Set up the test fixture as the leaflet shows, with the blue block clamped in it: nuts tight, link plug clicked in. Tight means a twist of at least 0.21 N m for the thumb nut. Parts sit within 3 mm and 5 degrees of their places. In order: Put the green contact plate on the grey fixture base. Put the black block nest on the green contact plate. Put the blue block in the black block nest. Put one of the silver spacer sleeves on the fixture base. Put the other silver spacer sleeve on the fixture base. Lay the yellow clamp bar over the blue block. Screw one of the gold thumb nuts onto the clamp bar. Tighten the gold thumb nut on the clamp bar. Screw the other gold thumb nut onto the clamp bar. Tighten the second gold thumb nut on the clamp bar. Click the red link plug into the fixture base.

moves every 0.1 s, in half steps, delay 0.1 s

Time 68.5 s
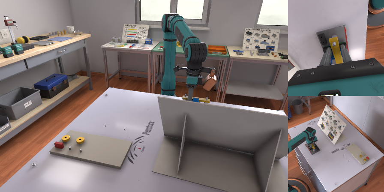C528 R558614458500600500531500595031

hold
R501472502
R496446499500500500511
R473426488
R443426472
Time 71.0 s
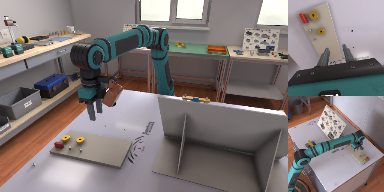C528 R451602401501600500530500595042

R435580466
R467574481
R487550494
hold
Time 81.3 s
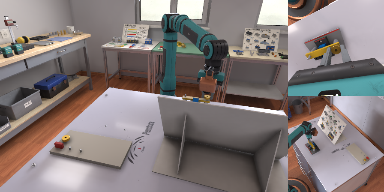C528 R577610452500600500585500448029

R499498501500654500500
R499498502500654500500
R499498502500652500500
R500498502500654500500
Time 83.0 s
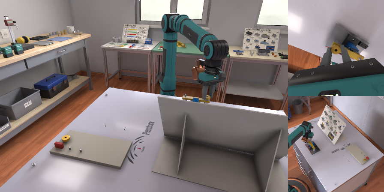C528 R577610452500600500408500460029

hold
hold
R499498502500480500500
R499498502500436500500
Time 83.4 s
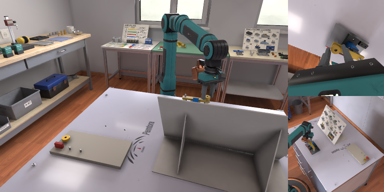C528 R577610452500600500408500460036

R499498502500394500500
R499496502500362500500
R500496503500350500500
R500496503500344500500
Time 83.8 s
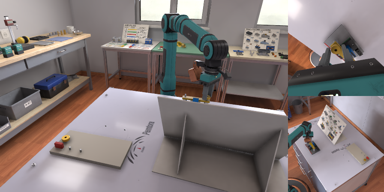C528 R577610452500600500432500427036

R499498503500344500500
R499498503500344500500
R500498502500344500500
R500498502498344500500
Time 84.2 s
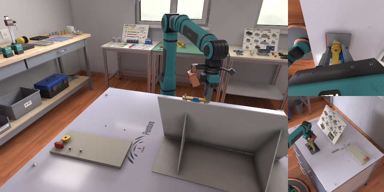C528 R577610452500600500507500400036

R499498502498342499500
R499498502498342499500
R499498502500342500500
R500498503500344500500
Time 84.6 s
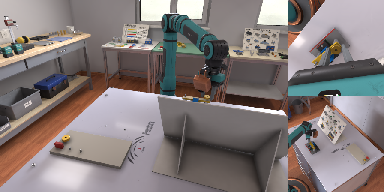C528 R577610452500600500577500437036

R499498503500344500500
R499496502500344500500
R498496502500344500500
R500496502500342500500
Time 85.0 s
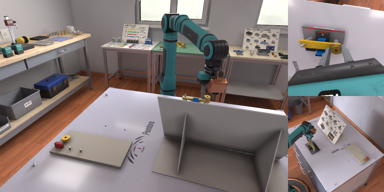C528 R577610452500600500599500513036

R499498502500342500500
R499498502500342500500
R499498501500344500500
R500498503502344499500
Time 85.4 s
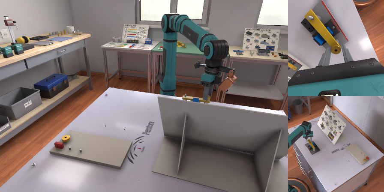C528 R577610452499600500558501582036

R499498503502344499500
R498498502500344500500
R500498502500344500500
R500498502500342500500
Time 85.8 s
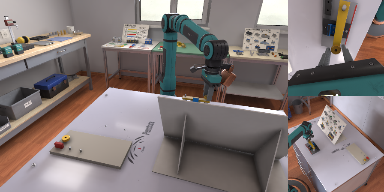C528 R577610452500600500480500598036

R499498502500342500500
R499498502500348500500
R500496503500372500500
R499496503500402500482
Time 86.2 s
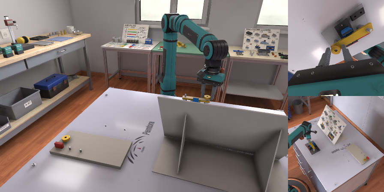C528 R577610452500600500415500553036

R499496503500440500500
hold
R498498502
R498498502500508500500
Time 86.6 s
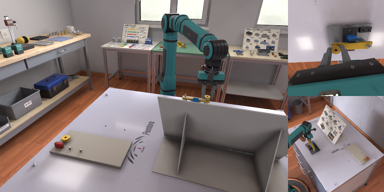C528 R577610452500600500401500513029

R498498502500550500500
R498498502500594500500
R498498502500630500500
R499498502500648500500
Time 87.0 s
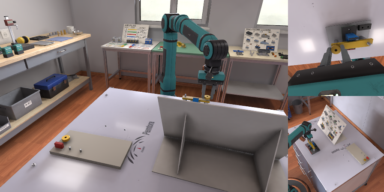C528 R577610452500600500404500529029

R499498503500654500500
R498498501500658500500
R499498502500658500500
R499498502500658500500
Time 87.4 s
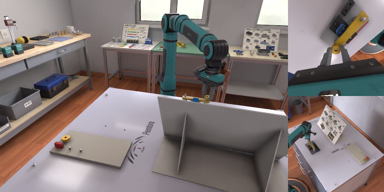C528 R577610452500600500452500588029

R499498502500656500500
R498498502500656500500
R498498502500656500500
R499498503500658500500
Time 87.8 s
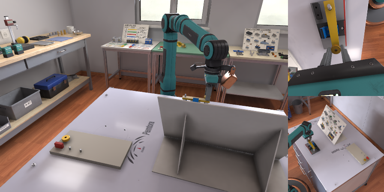C528 R577610452500600500531500595029

R499498503500658500500
R498498504500658500500
R498498503500656500500
R498498504500656500500
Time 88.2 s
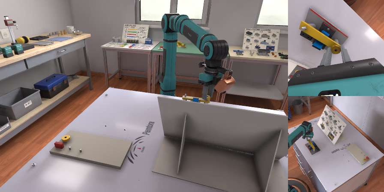C528 R577610452500600500591500542029

R499498504500656500500
R498498502500658500500
R498498502500658500500
R499498503500658500500
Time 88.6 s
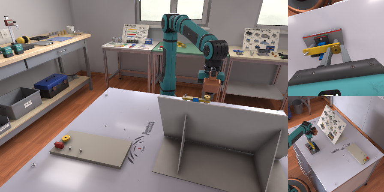C528 R577610452500600500593500462029

R499498503500656500500
R500498503500656500500
R499498502500656500500
R499498502500656500500
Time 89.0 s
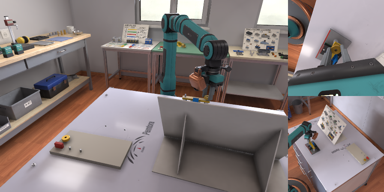C528 R577610452500600500536500407029

R500498502500658500500
R498498502500658500500
R499498502500656500500
R499498503500636500500
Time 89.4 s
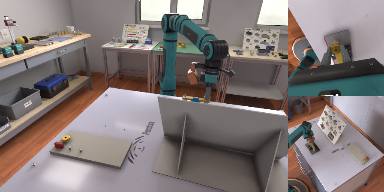C528 R577610452500600500456500410029

R500498503500608500500
R499498502500570500500
R499498502500538500500
hold
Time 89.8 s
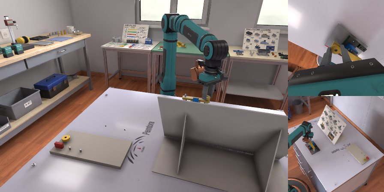C528 R577610452500600500411500454029

hold
hold
hold
R499498502500500500510
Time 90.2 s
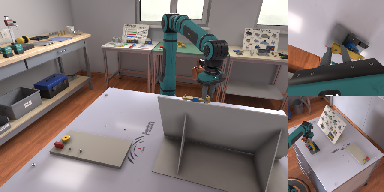C528 R577610452500600500408500460029

R499498502500500500507
R499498502500498500500
R498498504500464500500
R498498504500420500500
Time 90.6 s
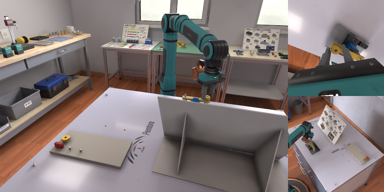C528 R577610452500600500408500460036

R499498502500378500500
R501498503500356500500
R500498503500346500500
R500498503499344498500
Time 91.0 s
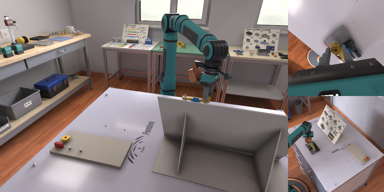C528 R577610452500600500438500421036

R499496503499344498500
R499496502498344501500
R498496502498344500500
R500498502498342500500
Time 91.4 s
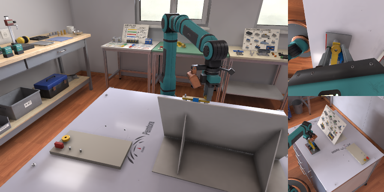C528 R577610452500600500514500401036

R499498502500342500500
R499498502500342500500
R500498503500344500500
R499498503500344500500
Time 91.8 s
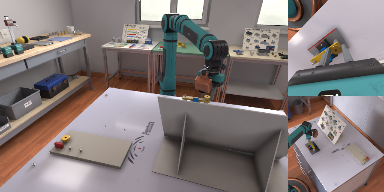C528 R577610452500600500582500443036

R499498503499344498500
R498498502500344498500
R498496502500342500500
R500496502498342500500
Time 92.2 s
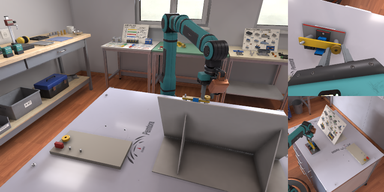C528 R577610452500600500598500521036

R499496502498342499500
R500498503500344500500
R500498503500344500500
R499498503500344500500
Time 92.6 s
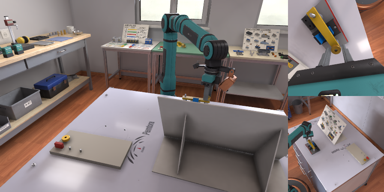C528 R577610452500600500551500586036

R499498503500344500500
R498498502500344500500
R500498502500342500500
R499498502500342500500
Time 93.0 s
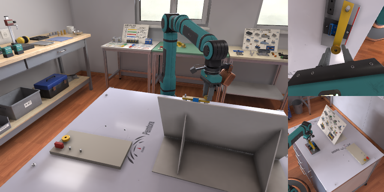C528 R577610452500600500472500596036

R499498502500342500500
R499498502500358500500
R498498501500384500500
R499498503501418502483
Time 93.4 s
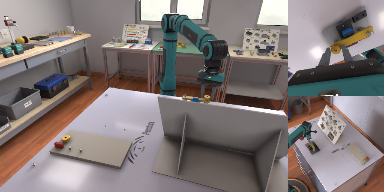C528 R577610452500600500411501546036

hold
R498496502500478502500
hold
R498496502500522500500
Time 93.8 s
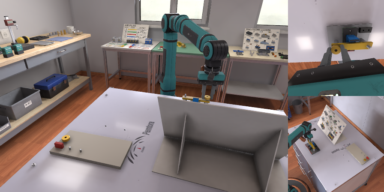C528 R577610452500600500401500512028

R498498502500568500500
R498498502500610500500
R498498502500640500500
R499498503500650500500
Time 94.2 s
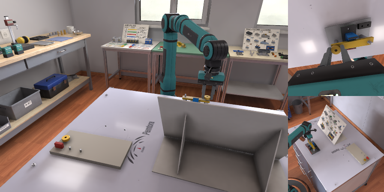C528 R577610452500600500406500535028

R499498503500656500500
R500498503500656500500
R499498502500656500500
R499498502500656500500
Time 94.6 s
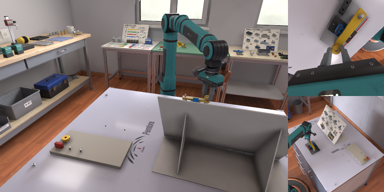C528 R577610452500600500460500592028

R500498502500658500500
R498498502500658500500
R498498502500658500500
R499498503500656500500
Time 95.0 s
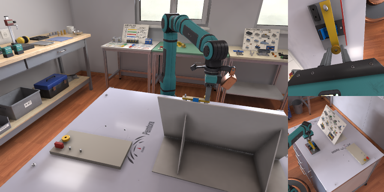C528 R577610452500600500539500592028

R500498503500656500500
R499498501500656500500
R499498502500658500500
R499498502500658500500
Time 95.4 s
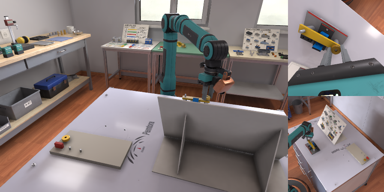C528 R577610452500600500594500534028

R500498502500658500500
R498498502500656500500
R499498502500656500500
R499498503500656500500
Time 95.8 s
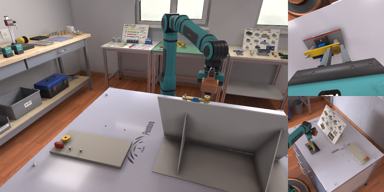C528 R577610452500600500589500455028

R500498503500658500500
R499498502500658500500
R499498502500658500500
R499498502500656500500
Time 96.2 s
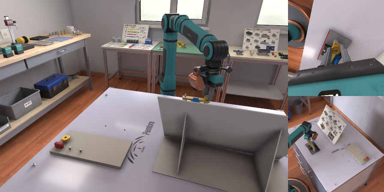C528 R577610452500600500528500404028

R500498502500656500500
R498498502500656500500
R499498503500650500500
R499498503500626500500
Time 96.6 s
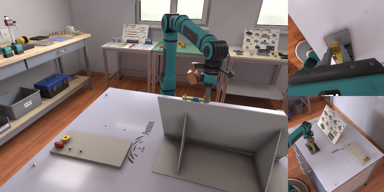C528 R577610452500600500449500414028

R499498501500594500500
R499498502500556500500
hold
R499498502500512500500
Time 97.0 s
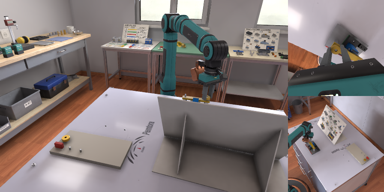C528 R577610452500600500410500456028

hold
hold
hold
R499498502500500500510
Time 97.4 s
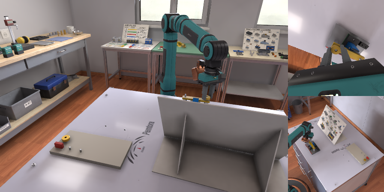C528 R577610452500600500408500460028

R499498502500500500508
hold
hold
R498496504500486500500
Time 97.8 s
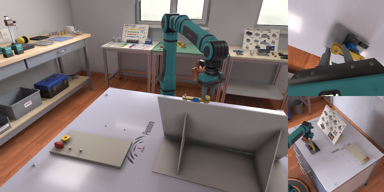C528 R577611452500600500408500460036

R498496504500446500500
R499496502500402500500
R499498502500368500500
R501498503500350500500
